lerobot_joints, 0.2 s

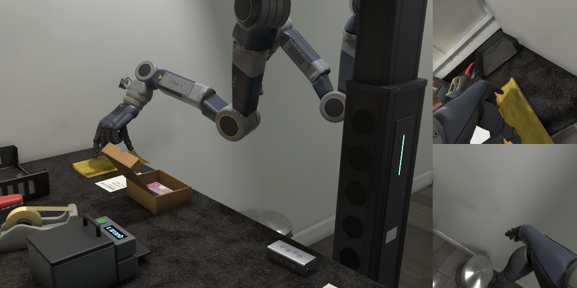R joints -41 16 21 118 -17 -96 11, 440 -95 158, 0 0 -100, 100 0 0, 96, tips 15 -12 123, 21 106 124, 4 106 125, -13 107 122, -28 104 102. L joints -7 22 24 83 -46 -89 70, 470 397 41, 2 4 -100, 1 -100 -4, 67, tips 16 9 124, 16 -102 125, 6 -44 74, -10 -40 65, -21 -39 59. Torso joints 582. Camera -704 1002 485, 73 -61 -31, -64 -77 0
{"right_j1.pos": -41.0, "right_j2.pos": 15.8, "right_j3.pos": 21.1, "right_j4.pos": 118.0, "right_j5.pos": -16.9, "right_j6.pos": -96.5, "right_j7.pos": 11.3, "right_grip.pos": 100, "right_thumb_x.pos": 15.0, "right_thumb_y.pos": -12.0, "right_thumb_z.pos": 123.1, "right_index_x.pos": 21.1, "right_index_y.pos": 105.6, "right_index_z.pos": 124.2, "right_middle_x.pos": 4.0, "right_middle_y.pos": 106.3, "right_middle_z.pos": 125.3, "right_ring_x.pos": -12.5, "right_ring_y.pos": 106.7, "right_ring_z.pos": 121.6, "right_little_x.pos": -28.1, "right_little_y.pos": 104.4, "right_little_z.pos": 102.2, "left_j1.pos": -7.2, "left_j2.pos": 22.1, "left_j3.pos": 23.6, "left_j4.pos": 82.8, "left_j5.pos": -45.7, "left_j6.pos": -89.1, "left_j7.pos": 69.9, "left_grip.pos": 69, "left_thumb_x.pos": 15.5, "left_thumb_y.pos": 8.9, "left_thumb_z.pos": 123.8, "left_index_x.pos": 15.7, "left_index_y.pos": -101.6, "left_index_z.pos": 124.8, "left_middle_x.pos": 6.3, "left_middle_y.pos": -43.8, "left_middle_z.pos": 73.7, "left_ring_x.pos": -9.8, "left_ring_y.pos": -40.4, "left_ring_z.pos": 65.4, "left_little_x.pos": -21.2, "left_little_y.pos": -38.8, "left_little_z.pos": 59.2, "t1.pos": 582.0}

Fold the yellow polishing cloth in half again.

{"right_j1.pos": -41.0, "right_j2.pos": 15.8, "right_j3.pos": 21.1, "right_j4.pos": 118.0, "right_j5.pos": -17.0, "right_j6.pos": -96.5, "right_j7.pos": 11.3, "right_grip.pos": 100, "right_thumb_x.pos": 14.9, "right_thumb_y.pos": -12.0, "right_thumb_z.pos": 123.1, "right_index_x.pos": 21.1, "right_index_y.pos": 105.6, "right_index_z.pos": 124.3, "right_middle_x.pos": 3.9, "right_middle_y.pos": 106.3, "right_middle_z.pos": 125.3, "right_ring_x.pos": -12.6, "right_ring_y.pos": 106.7, "right_ring_z.pos": 121.6, "right_little_x.pos": -28.2, "right_little_y.pos": 104.3, "right_little_z.pos": 102.2, "left_j1.pos": -9.6, "left_j2.pos": 19.4, "left_j3.pos": 21.6, "left_j4.pos": 86.5, "left_j5.pos": -48.7, "left_j6.pos": -88.7, "left_j7.pos": 72.7, "left_grip.pos": 66, "left_thumb_x.pos": 15.0, "left_thumb_y.pos": 5.9, "left_thumb_z.pos": 124.1, "left_index_x.pos": 15.1, "left_index_y.pos": -99.3, "left_index_z.pos": 125.1, "left_middle_x.pos": 6.3, "left_middle_y.pos": -43.5, "left_middle_z.pos": 74.1, "left_ring_x.pos": -9.8, "left_ring_y.pos": -40.4, "left_ring_z.pos": 66.8, "left_little_x.pos": -21.2, "left_little_y.pos": -39.5, "left_little_z.pos": 59.0, "t1.pos": 582.0}
